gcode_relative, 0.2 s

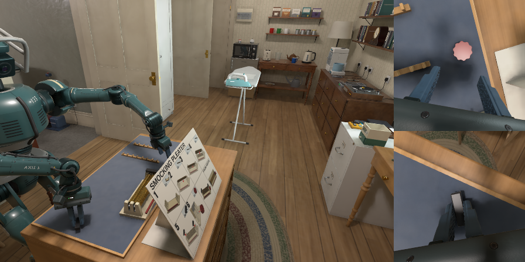R 488 -174 867, 16 -21 -96, -80 -60 0, 15. L 633 255 926, 12 21 -97, 87 -49 0, 62. Base. Camera 1064 -587 1534, -27 85 -45, 95 32 2

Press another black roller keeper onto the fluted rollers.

T1 G91 G1 X0.1 Y0.0 Z10.9 A0.0 B0.0 C0.0 S0.0
